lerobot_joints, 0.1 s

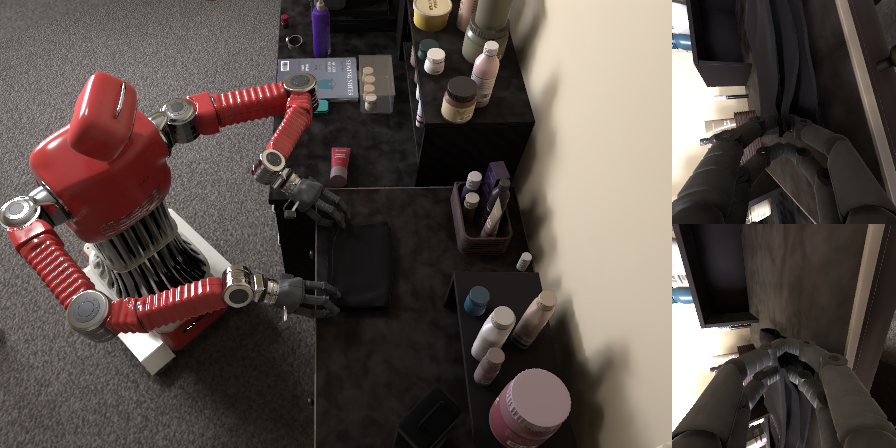R joints 111 8 -82 68 -114 36 22, 807 151 41, 62 65 -44, -30 -32 -90, 0, tips 18 -3 147, 18 7 148, -18 7 148, -18 -10 148. L joints 110 66 -79 130 -147 86 -101, 654 342 40, 85 27 -45, -43 -13 -89, 1, tips 19 7 147, 18 -11 147, -18 -5 147, -18 4 147. Torso joints 136. Camera 1248 -284 1300, -39 40 -83, 72 70 0
{"right_j1.pos": 111.2, "right_j2.pos": 8.4, "right_j3.pos": -81.6, "right_j4.pos": 68.0, "right_j5.pos": -113.7, "right_j6.pos": 36.1, "right_j7.pos": 22.5, "right_grip.pos": 0, "right_thumb_x.pos": 18.4, "right_thumb_y.pos": -2.7, "right_thumb_z.pos": 146.9, "right_index_x.pos": 18.4, "right_index_y.pos": 6.6, "right_index_z.pos": 147.8, "right_middle_x.pos": -18.4, "right_middle_y.pos": 6.6, "right_middle_z.pos": 148.3, "right_ring_x.pos": -18.4, "right_ring_y.pos": -9.9, "right_ring_z.pos": 148.1, "left_j1.pos": 109.6, "left_j2.pos": 66.2, "left_j3.pos": -78.7, "left_j4.pos": 129.9, "left_j5.pos": -146.5, "left_j6.pos": 86.4, "left_j7.pos": -101.3, "left_grip.pos": 1, "left_thumb_x.pos": 18.9, "left_thumb_y.pos": 6.7, "left_thumb_z.pos": 147.3, "left_index_x.pos": 18.4, "left_index_y.pos": -10.8, "left_index_z.pos": 147.5, "left_middle_x.pos": -18.4, "left_middle_y.pos": -4.9, "left_middle_z.pos": 146.6, "left_ring_x.pos": -18.4, "left_ring_y.pos": 4.5, "left_ring_z.pos": 146.8, "t1.pos": 135.7}

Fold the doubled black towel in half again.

{"right_j1.pos": 111.4, "right_j2.pos": 8.5, "right_j3.pos": -81.6, "right_j4.pos": 67.8, "right_j5.pos": -112.5, "right_j6.pos": 36.9, "right_j7.pos": 21.7, "right_grip.pos": 0, "right_thumb_x.pos": 18.4, "right_thumb_y.pos": 22.7, "right_thumb_z.pos": 130.5, "right_index_x.pos": 18.4, "right_index_y.pos": -31.3, "right_index_z.pos": 122.0, "right_middle_x.pos": -18.4, "right_middle_y.pos": -33.0, "right_middle_z.pos": 120.6, "right_ring_x.pos": -18.4, "right_ring_y.pos": 29.7, "right_ring_z.pos": 122.3, "left_j1.pos": 109.6, "left_j2.pos": 65.6, "left_j3.pos": -78.5, "left_j4.pos": 129.8, "left_j5.pos": -145.9, "left_j6.pos": 87.5, "left_j7.pos": -100.6, "left_grip.pos": 0, "left_thumb_x.pos": 17.9, "left_thumb_y.pos": -20.2, "left_thumb_z.pos": 130.6, "left_index_x.pos": 18.4, "left_index_y.pos": 28.6, "left_index_z.pos": 122.9, "left_middle_x.pos": -18.4, "left_middle_y.pos": 29.6, "left_middle_z.pos": 123.1, "left_ring_x.pos": -18.4, "left_ring_y.pos": -30.0, "left_ring_z.pos": 122.3, "t1.pos": 135.7}
